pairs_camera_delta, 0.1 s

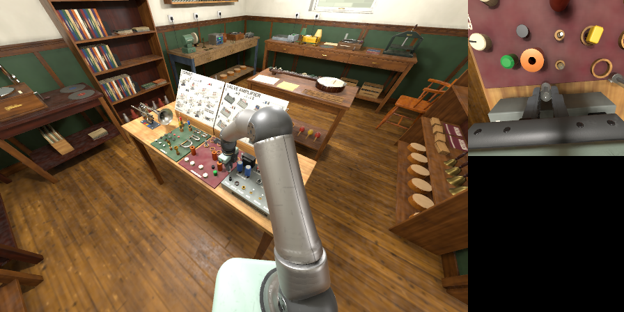R -26 64 860, 0 70 72, 60 -58 56, 17. Head 5 46. Camera 718, 0 -70 -72

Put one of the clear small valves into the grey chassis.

position x=-1 y=-12 z=-15 grip=-6 | head pan=-0.1 tilt=+0.0
